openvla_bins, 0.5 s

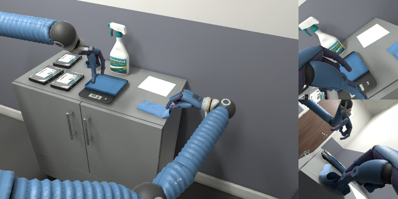R 87 36 1078, -73 32 61, -56 -78 -26, 0, tips 17 29 144, 16 44 143, 6 37 70, -9 36 58. L -214 -98 1018, 14 83 54, -36 55 -76, 37, tips 16 -4 144, 15 -78 142, 6 -34 80, -9 -31 70. Camera 1502, 5 -80 -60

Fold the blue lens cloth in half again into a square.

125 120 124 120 139 109 0 128 128 128 128 128 128 129 128 127 128 128 128 128 128 128 128 128 128 80 128 128 128 128 128 128 128 128 128 128 128 128
